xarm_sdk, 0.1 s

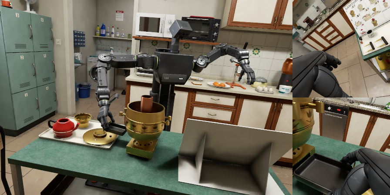R 492 -477 89, 23 45 -86, 88 -47 -2, 63, tips 13 4 105, 19 80 106, 4 80 105, -8 36 47, -18 35 43. L 350 422 338, 0 0 -100, -100 0 0, 81, tips 13 10 103, 18 -89 104, 3 -90 105, -11 -90 102, -24 -88 86. Base. Camera 1401 -517 532, -93 23 -29, 21 97 8
right.set_servo_cartesian([492.4, -476.8, 88.9, -179.0, -30.3, 61.4])
right.set_gripper_position(664)
right.move_thumb(12.7, 4.3, 104.7)
right.move_index(19.2, 80.3, 106.2)
right.move_middle(4.4, 79.6, 105.1)
right.move_ring(-8.3, 36.0, 46.7)
right.move_little(-18.4, 35.1, 42.5)
left.set_servo_cartesian([349.6, 421.7, 337.9, 179.9, 0.0, -90.0])
left.set_gripper_position(850)
left.move_thumb(12.6, 10.4, 103.3)
left.move_index(17.7, -89.0, 104.3)
left.move_middle(3.3, -89.5, 105.2)
left.move_ring(-10.6, -90.1, 102.1)
left.move_little(-23.7, -87.9, 85.7)
base.move(0.0, 0.0, 0.0)

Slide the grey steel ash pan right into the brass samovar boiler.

right.set_servo_cartesian([524.6, -476.8, 58.7, -179.3, -30.0, 61.4])
right.set_gripper_position(511)
right.move_thumb(14.9, 35.1, 99.7)
right.move_index(18.8, 67.1, 107.3)
right.move_middle(4.4, 62.9, 103.2)
right.move_ring(-8.4, 36.2, 46.5)
right.move_little(-18.1, 35.2, 42.6)
left.set_servo_cartesian([349.7, 422.0, 337.6, 179.9, -0.1, -90.0])
base.move(0.0, 0.2, 0.0)
